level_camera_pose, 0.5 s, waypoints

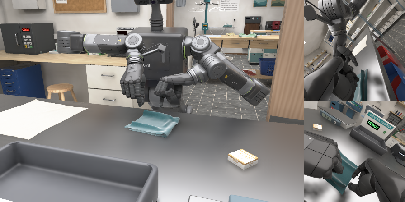R -41 281 798, 16 98 -11, -23 -7 -97, 4, tips 15 33 125, 16 61 126, 6 43 74, -10 40 66, -21 39 60. L 30 289 799, -43 88 -21, 90 42 -9, 0, tips 21 -44 80, 18 -45 123, 6 -44 75, -10 -40 66, -23 -39 60. Camera 340, 0 33 94, 100 1 0
R490570449516598489477493403004t500500500i500500500m500500500r500500500l500500500 L507572450457588479590542491000t500500500i500500500m500500500r500500500l500500500

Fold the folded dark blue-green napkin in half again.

R488572445517598491467497406038t500476500i499524500r500500499 L507573447t501500500i500499500m501500500l500499500
